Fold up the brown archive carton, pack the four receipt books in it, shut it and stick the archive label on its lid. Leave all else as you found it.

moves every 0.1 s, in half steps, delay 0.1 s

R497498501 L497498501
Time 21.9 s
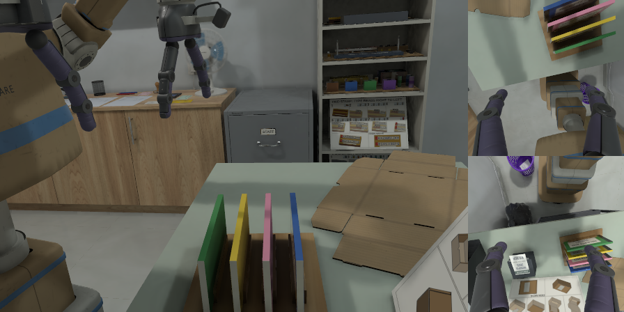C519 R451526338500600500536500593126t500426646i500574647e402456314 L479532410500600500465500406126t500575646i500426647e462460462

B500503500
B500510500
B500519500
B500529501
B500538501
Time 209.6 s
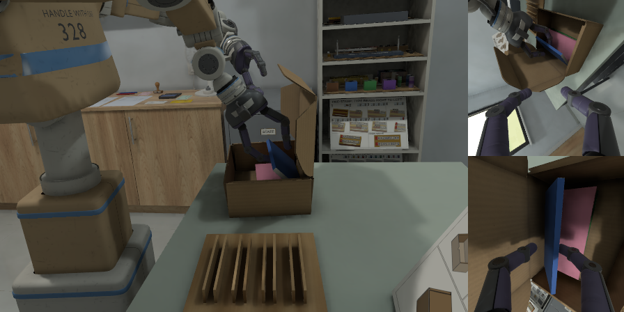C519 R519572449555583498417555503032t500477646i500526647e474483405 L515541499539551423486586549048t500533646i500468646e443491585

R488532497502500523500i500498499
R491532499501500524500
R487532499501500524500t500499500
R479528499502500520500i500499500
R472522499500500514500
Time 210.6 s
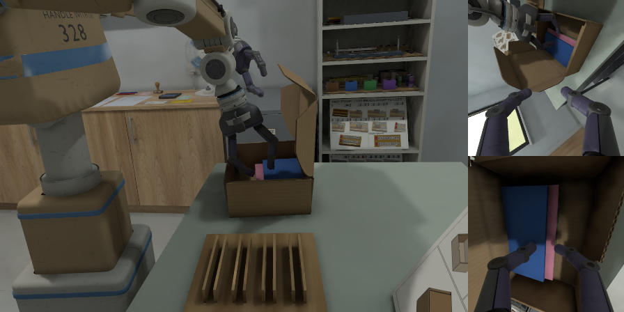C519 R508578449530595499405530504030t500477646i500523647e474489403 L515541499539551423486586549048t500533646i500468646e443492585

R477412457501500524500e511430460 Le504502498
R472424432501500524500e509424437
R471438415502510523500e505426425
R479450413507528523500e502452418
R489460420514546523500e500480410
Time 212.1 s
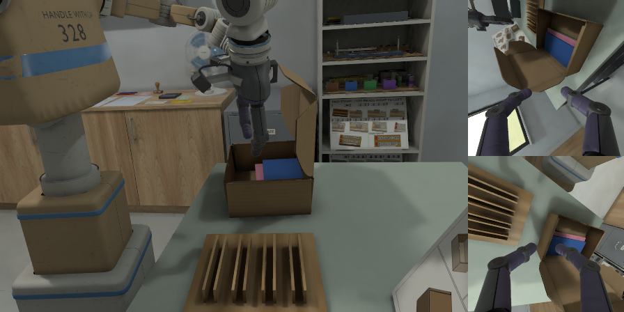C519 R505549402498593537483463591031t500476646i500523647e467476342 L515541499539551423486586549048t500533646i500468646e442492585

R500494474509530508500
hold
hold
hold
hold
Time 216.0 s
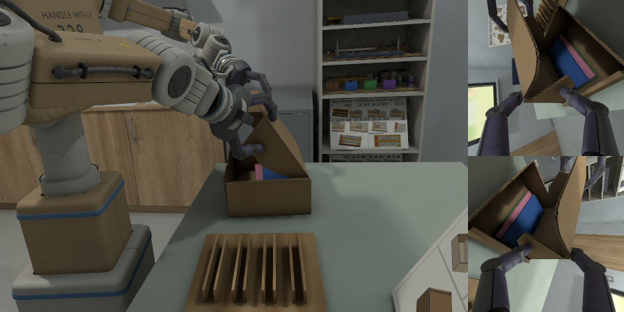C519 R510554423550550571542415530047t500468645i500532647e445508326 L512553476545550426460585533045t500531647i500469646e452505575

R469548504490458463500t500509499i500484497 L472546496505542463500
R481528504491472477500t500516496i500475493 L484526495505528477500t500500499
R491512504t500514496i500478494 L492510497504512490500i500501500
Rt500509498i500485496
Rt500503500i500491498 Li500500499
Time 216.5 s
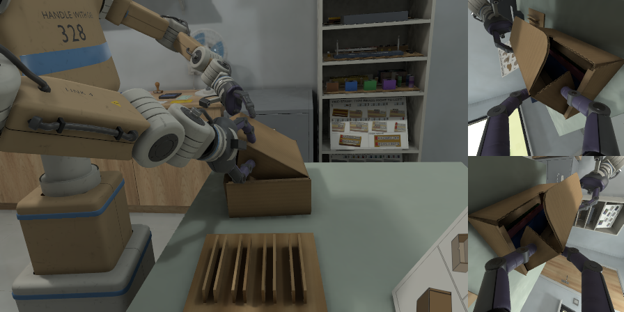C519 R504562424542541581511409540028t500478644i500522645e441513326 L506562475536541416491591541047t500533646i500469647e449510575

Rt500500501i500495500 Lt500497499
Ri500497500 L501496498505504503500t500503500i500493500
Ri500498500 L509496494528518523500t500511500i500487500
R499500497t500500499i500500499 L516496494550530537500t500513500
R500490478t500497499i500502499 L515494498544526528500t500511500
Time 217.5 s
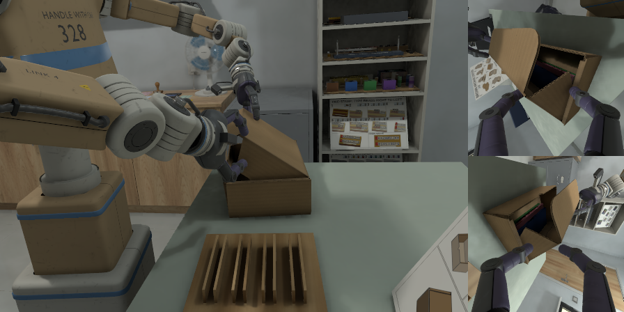C519 R499556415542541581511409541044t500469645i500530646e434506319 L508563474512565425489576564073t500546646i500457646e463500566

R434476522493470481500 L498512506478498498500t500496500i500510499e483524508
R433494550490460475500i500499500 L500512504479498499500
R430502565488452471500 L499512502482498498500t500497500i500512499
R429500566487452473500e541510521 L499510502488498497500t500498500i500512499
R430500569487452473500e551510528 L497506501
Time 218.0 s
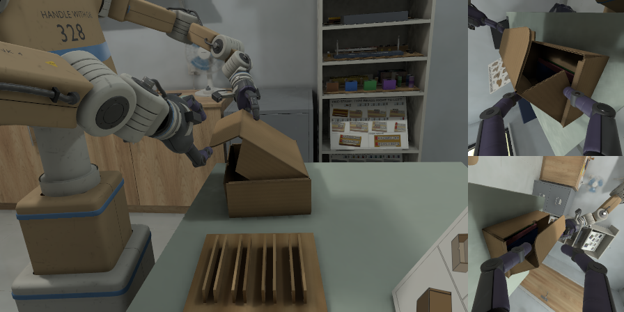C519 R482551422526542587484413547049t500467646i500533646e432503317 L508565475514552416490586551060t500537645i500460646e459505569

R440504571488458474500 Lt500502501i500507500
R468502577492472483500 Lt500503501i500505500
R497502576 Lt500504501i500504500
R509502575 Li500503500
R509506575 Lt500505501
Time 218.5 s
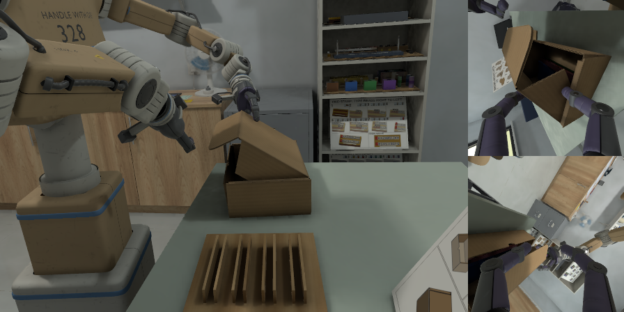C519 R470552441508546588456422544049t500467646i500533646e446509327 L508565475515549414490587549055t500535645i500462646e458506569

R510504573
R510502573 Li500503500
R509502572
R508502566e534512562 Li500502500
R504500543
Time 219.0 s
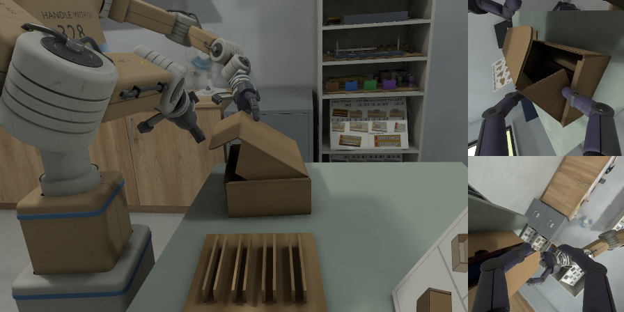C519 R474554461507546588456422544049t500467646i500533646e458516344 L508565475515549414490587548056t500535645i500462647e458506569

hold
hold
hold
hold
hold
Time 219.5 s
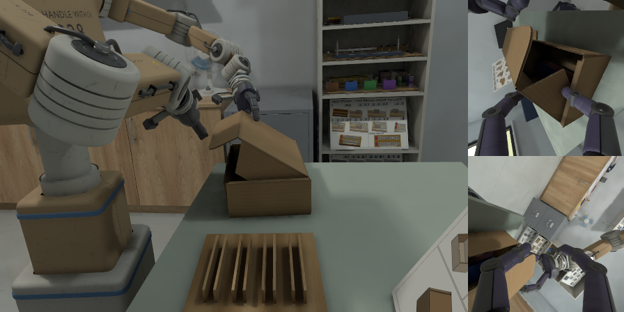C519 R474554466508546588456422545049t500467646i500533646e460517349 L508565476515549414490587548056t500534645i500462647e458506569

hold
R499498497
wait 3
R506494499 L498502506481490504500
R514492500 L499502513465482506500
R522490502500498500500 L496502514471484505500
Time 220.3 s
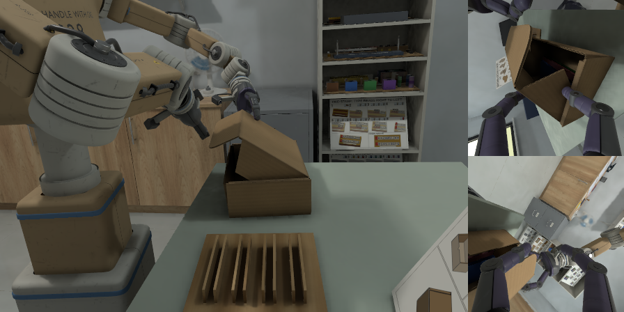C519 R476553466508546588456422545049t500467646i500533646e460516349 L509565476518542411487590541055t500534645i500462647e457507570

R522490502
R520492498
R517498499
R518506497t500499500
R520514498
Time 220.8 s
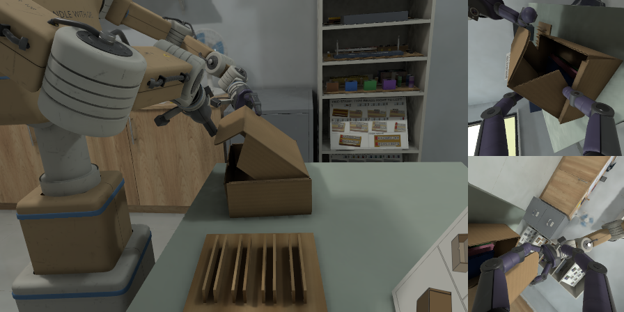C519 R480553467507546588456422545049t500468646i500533646e462515350 L509564478522534409484594531061t500536645i500459647e452511571

R523518498
R524522499t500500501 L492504497503502499500
R529522499 L493504493511506498500
R532520502 L493504488521512497500
R536516499 L492504486524514496500
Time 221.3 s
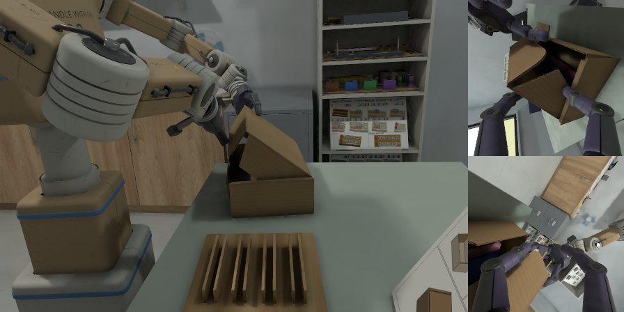C519 R487559467507546588457422544049t500467647i500533646e462516352 L509565477520538410485592536060t500536645i500459647e453511571

R533510497 L494504487523512498500
R521504497 L493504488515508498500
hold
R501498498
Rt500500499
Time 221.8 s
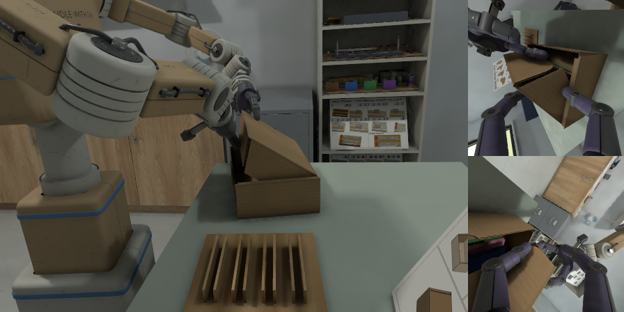C519 R492561467507546588456422545049t500467647i500533646e463516355 L509565476515549414490587548058t500535645i500461646e458506569

R500498500501500498500 L495504497503500499500
R498502503501506498500 L495504490512500496500
R495508504501514498500 L495506482523500493500
R495510504500516500500 L493508477537506490500
R499512502500514500500 L492510476549514491500
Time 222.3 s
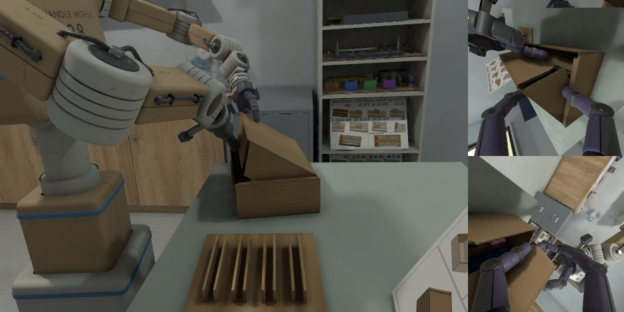C519 R492563468513546588459422547049t500467646i500533646e462518355 L508566474517557419493582556056t500534645i500462646e459505568

R503510499 L490512479553516491500e560452443
R502508497 L489512484553514491500e557452437
L490510489536510492500e537470453
R498498499t500499500 L493508496517504496500
Rt500499501
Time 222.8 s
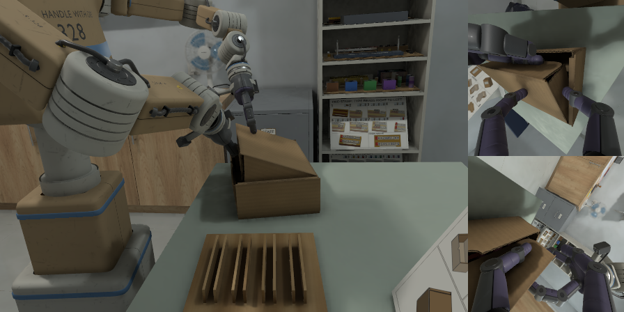C519 R492565467517546587462422549049t500467646i500533646e460521355 L507567471515581443505557582057t500535645i500461646e471494557

Rt500499501 L494506501
Rt500499501 L494506501506500499500
R498496499 L489502498523492486500
R492496495 L484498495540486471500
R480490483 L485502498541492474500
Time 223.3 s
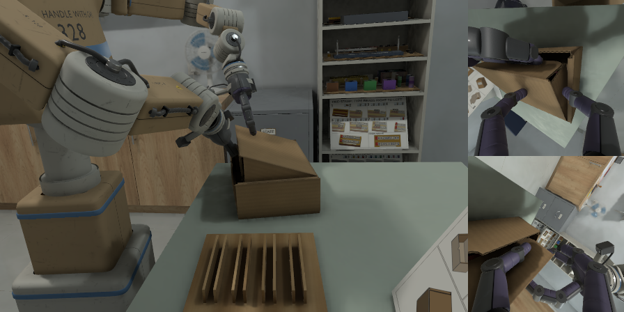C519 R492565467517546587462422549050t500466647i500533646e460521355 L507567471523585452506548587059t500536645i500461646e472493555

R469486466 L492508502533502485500t500505500i500498500
R463478443e479482439 L494514506525508494500i500496500
R458472424e471470422 L494516506519508496500i500496500
R465460409t500500499 L494518506514508497500i500497500
R476448404 L493518503508506498500
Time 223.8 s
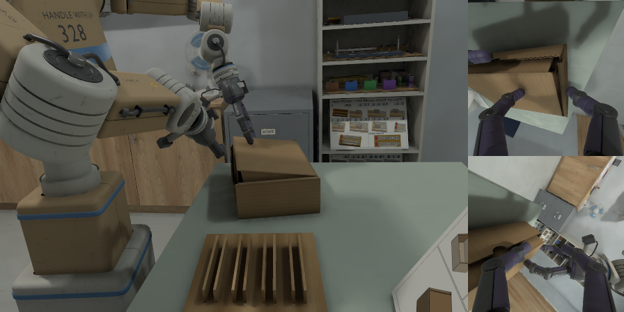C519 R484561454518546587461422549050t500466647i500533646e455518343 L506570472532590471512526596070t500543646i500456646e478490544

R491438402 L493518503504504498500
R505436411 L494514501504502498500
R506456442 L496514502504502498500i500501501
R501482479 L496512500506502499500i500502501
L497508501i500503501
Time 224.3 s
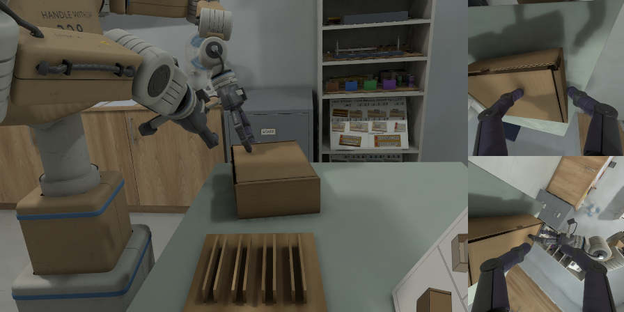C519 R484548434518546587461422549050t500466646i500533646e445505325 L505575473532591474515522596072t500543646i500454647e478492542

L499500502i500503500
L498490503
L496478507i500503500e503480499
L493458529i500502500e497466524
L491446556i500501500e487458551
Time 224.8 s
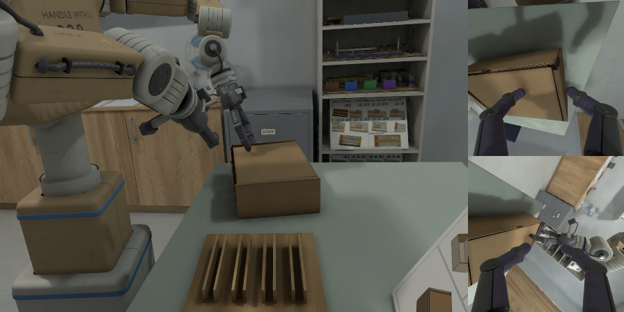C519 R484548434517546587461422549050t500466646i500533646e445505324 L505572473532591475516521596069t500543646i500457647e478491541

L488438575i500499500
L488442575
L492460550
L497482519
hold
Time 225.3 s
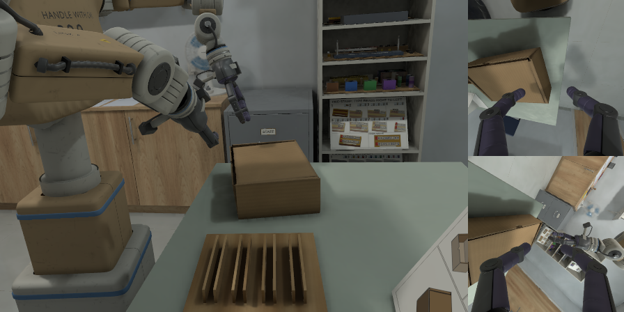C519 R484548434517546587461422549050t500466646i500533646e445505324 L502560488532591475516521596069t500543646i500457647e473481556

hold
hold
hold
R496498502 L496498502
R498498503 L498498503
hold
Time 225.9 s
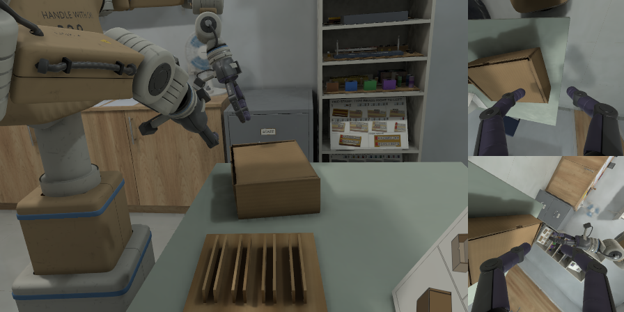C519 R484548434517546587461422549050t500466646i500533646e445505324 L503560488532591475516521597069t500543646i500457647e473481556

hold
R497498501
hold
B500497496
B499488486
B497475471
B496463457
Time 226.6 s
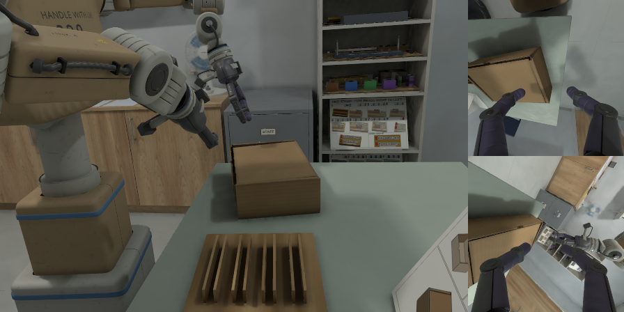C519 R483548432519546587462422550050t500466646i500533646e443505322 L503561486532591474517521596069t500543646i500457647e474481554

B494453444
B492445435
B491438427
B491438426
B491437425
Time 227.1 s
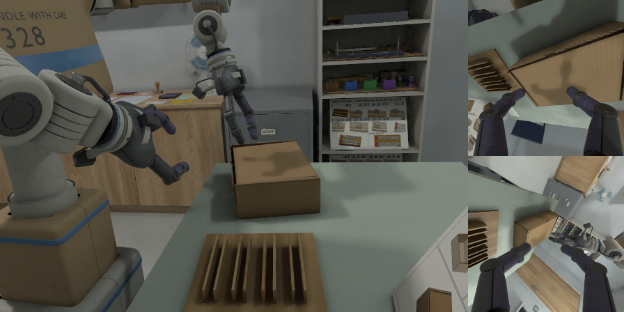C519 R472548390536546581473422556050t500466646i500533646e410505292 L503560439526591469536521591069t500543646i500457647e488481512

B492443432
B494449440
B495459452
B496470465
B498484481
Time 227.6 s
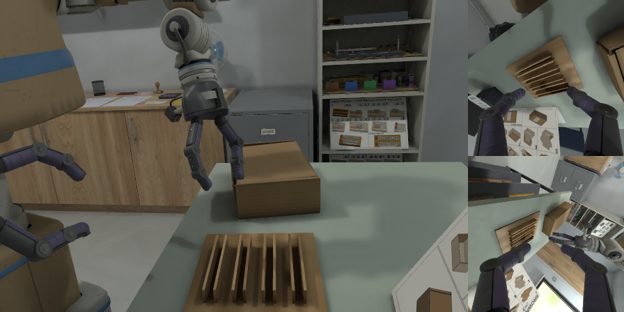C519 R450548348554546571486422561050t500466646i500533646e368505266 L491560388518591464556521580069t500543646i500457647e494481463

hold
hold
hold
hold
hold
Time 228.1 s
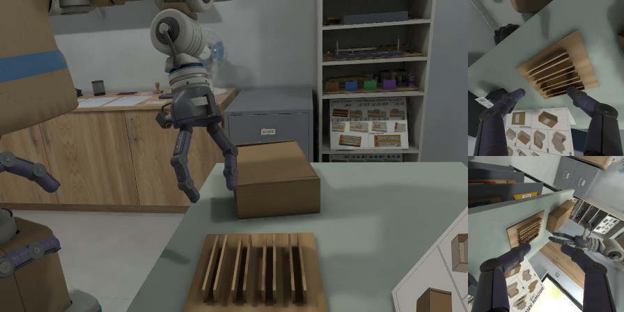C519 R446548343556546569489422561050t500466646i500533646e361505263 L489561382516591463559521578069t500543646i500457647e494481456

hold
hold
R509512468481488467500t500506500i500493500
R516528430460478432500t500503500i500495500
R519534410447474416500t500515496i500478494
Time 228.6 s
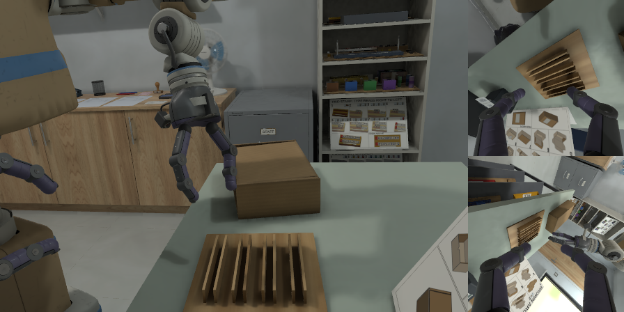C519 R447549341557545569481426564048t500468646i500532646e359505263 L489560382517591463559521578069t500543646i500457647e494481456

R517530414442476416500t500504500i500495500
R516530415437480420500t500503501i500498501
R517532414433482422500t500503501i500495500
R516528420431484425500t500517494i500475490e499506502
R515522424429486429500t500500501i500502501e503506502
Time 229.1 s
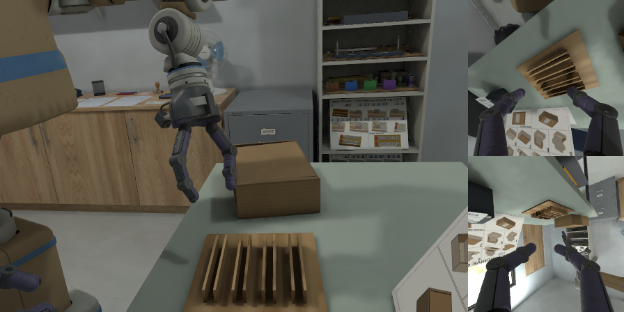C519 R452558317571532563435498576028t500476646i500520646e352508264 L488560382517591463559521578069t500543646i500457647e494481456

R516520430425488431500t500495502i500510503e507510504
R516522434423488434500e515514507
R516522437422488436500e519516507
R517524440420488440500e525518509
R523526448423490446500
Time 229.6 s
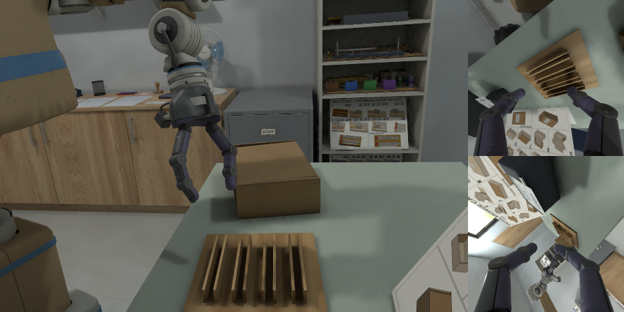C519 R457564298581524554451577540028t500477646i500522646e354510265 L488560382517591463559521578069t500543646i500457647e494481456

R531528463432492454500
R537530483451494469500
R537528502471496482500
R535526515
R532524520
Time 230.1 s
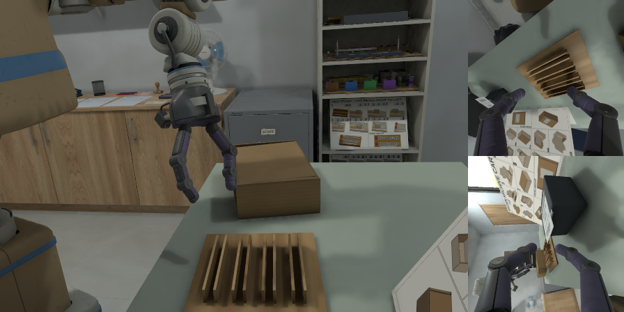C519 R465572289585521549481598491029t500477646i500523646e364517269 L489560382517591463559521578069t500543646i500457647e494481456

R521512516
hold
hold
hold
hold
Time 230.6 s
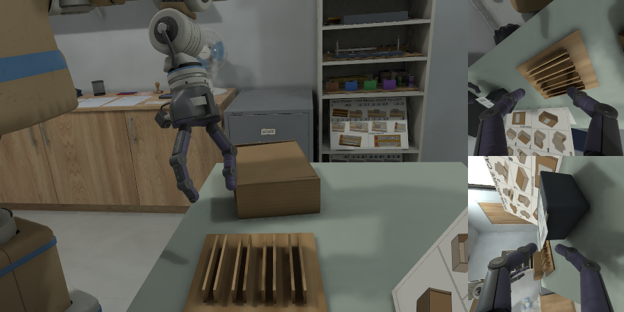C519 R470576292585521549482598490029t500477646i500523646e369520272 L488560382517591463559521578069t500543646i500457647e494481456

hold
R497496501
R497496501498500499500
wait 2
R513498506
R527498510
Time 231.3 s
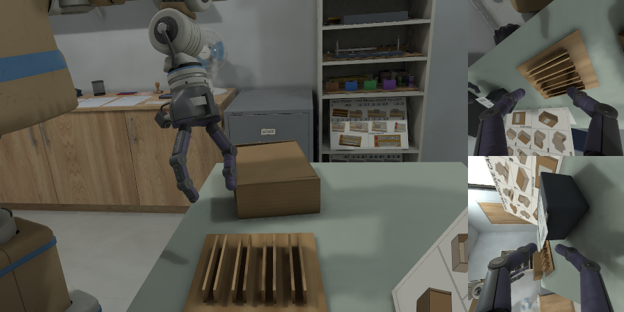C519 R469576292585521549482598490029t500477646i500523646e368520272 L488560382517591463559521578069t500543646i500457647e494481456

R535496513
R530494512
R518494509
R505496503
hold
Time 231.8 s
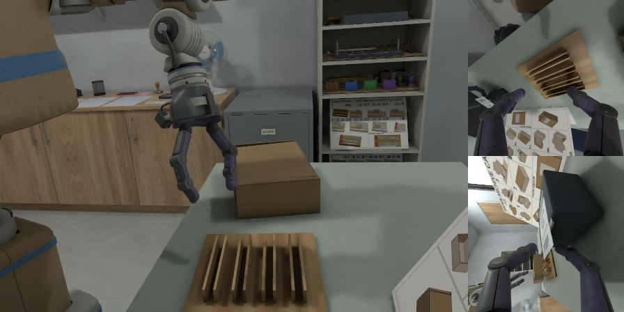C519 R477575294585521549482598490029t500477646i500523646e374521275 L489560382517591463559521578069t500543646i500457647e494481456

hold
Rt500505500i500496500
hold
Rt500505500i500495500
Rt500505500i500495500
Rt500505500i500495500
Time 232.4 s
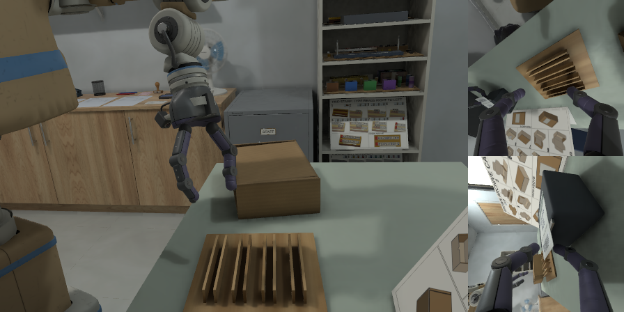C519 R477575294585521549482598490021t500482646i500519646e374521275 L489560382517591463559521578069t500543646i500457647e494481456

Rt500505500i500495500
Rt500505500i500495500
Rt500505500i500495500
Rt500505500i500495500
Rt500505500i500495500
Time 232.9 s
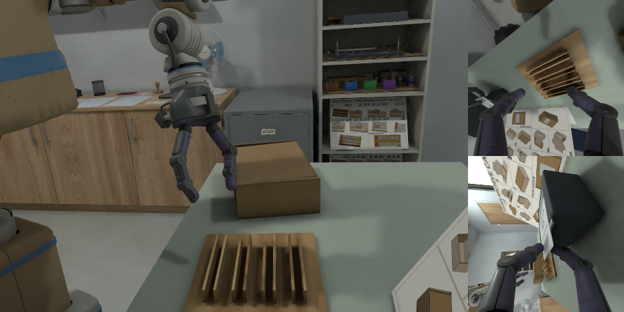C519 R477575294585521549482598490006t500489646i500512647e374521275 L489560382517591463559521578069t500543646i500457647e494481456

Rt500505500i500495500
Rt500501500i500495500
Rt500507497i500491496
Rt500519489i500473484
Rt500530480i500461469
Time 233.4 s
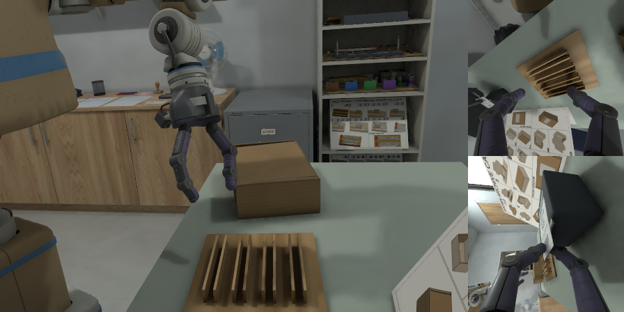C519 R477575294585521549482598490000t500494646i500507647e374521275 L488560382517591463559521578069t500543646i500457647e494481456

Rt500531477i500458465
Rt500531478i500458465
R494492501
R489484502t500530479
R481474504
R472462506
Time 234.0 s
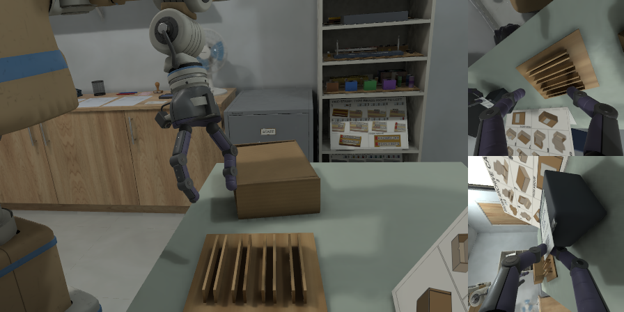C519 R476574294585521548482598490000t500496645i500506646e373520274 L489560382517591463559521578069t500543646i500457647e494481456

R470452507
R465446506
R458440506
R446432511
R451434521500506500500
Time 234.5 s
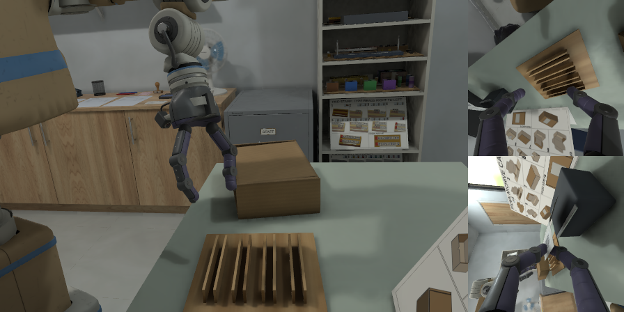C519 R468563295585521548482598490000t500496645i500506646e363511266 L489560382517591463559521578069t500543646i500457647e494481456

R469444535500520500500
R491458551500538500500
R509466567501554498500
R520468577501564498500e543572532
R524468577503566499500
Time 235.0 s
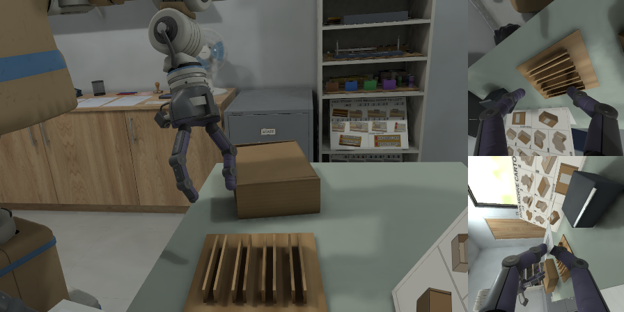C519 R463550305594521525480598494000t500496645i500506646e353508264 L488560382517591463559521578069t500543646i500457647e494481456

R517478563503554502500
R505494534502530504500
Rt500529480i500457464
hold
hold
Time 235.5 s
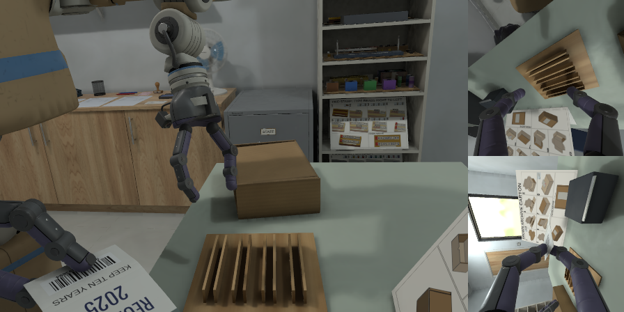C519 R466546315597523491477597503000t500496645i500506646e365527276 L489560382517591463559521578069t500543646i500457647e494481456

B500501502
B500503510
B499507521
B499512533
B499516545
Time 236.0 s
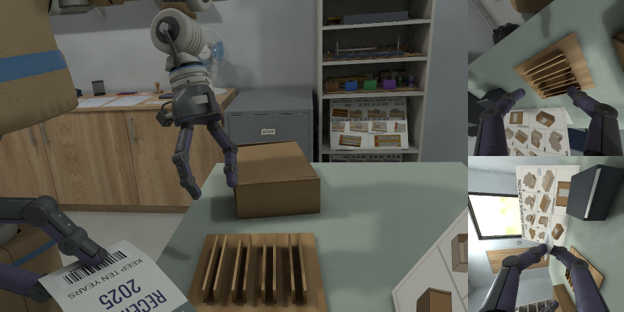C519 R469547318597522494478597503000t500496645i500506646e369527278 L489560386518591464557521580069t500543646i500457647e492481460

B498519554
B497523563
B497525570
B497528577
B497529581
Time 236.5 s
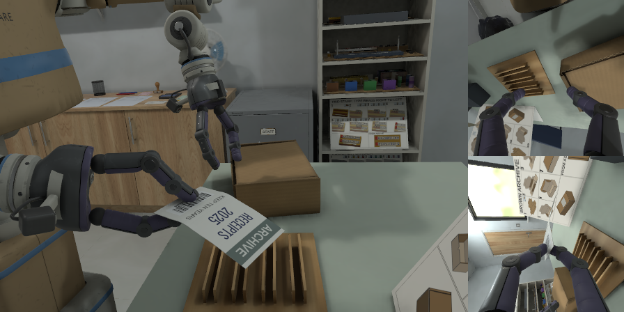C519 R486547347597522513478597498000t500496645i500506646e396527287 L493560417525591468540521589069t500543646i500457647e481481491

B496529581
B496530582
B496529581
B497528578
B497527574
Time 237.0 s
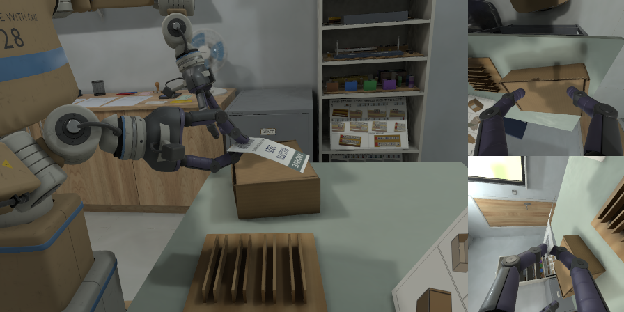C519 R500546395589522541479597492000t500496645i500506646e432527311 L487560463533591476512521597069t500543646i500457647e454481530

B497524567
B498521558
B498517548
B499514539
B499510527
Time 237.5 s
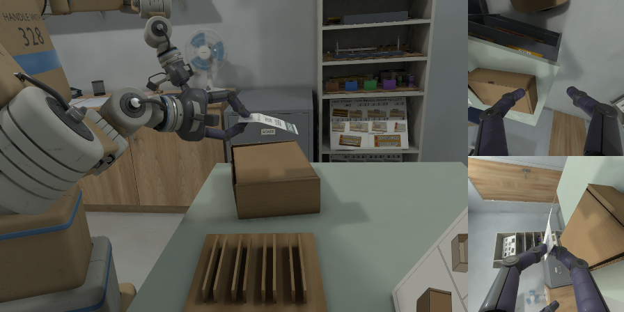C519 R502546433577522560482597487000t500496645i500506646e454527335 L472560497538591484490521597069t500543646i500457647e426481554

B500505515
hold
Rt500528481i500457463
hold
hold
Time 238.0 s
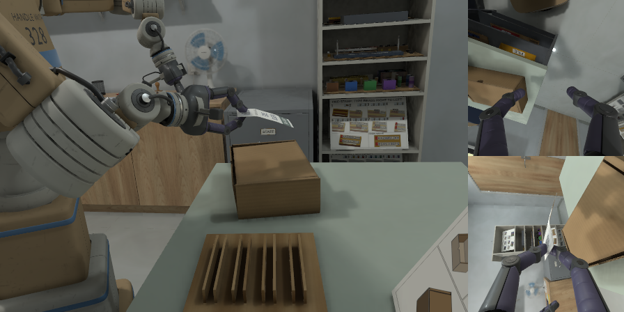C519 R501547441574522564482597486000t500496645i500506646e458527342 L468560503538591486485521597069t500543646i500457647e418481559

hold
R496526507500498500500
R495554511500496500500
R501564510
R510556504501498503500
